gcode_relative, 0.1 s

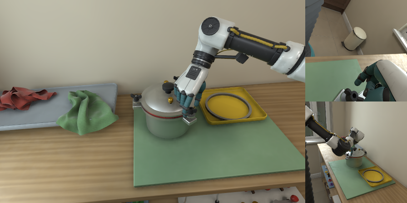R 390 -380 937, 0 0 -100, 13 99 0, 34, tips 15 13 124, 15 80 126, 6 44 74, -10 40 66, -22 39 60. Base. Camera 233 46 1321, 46 -63 -62, -83 -56 -5

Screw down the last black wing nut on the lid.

G91 G1 X3.7 Y-6.0 Z0.8
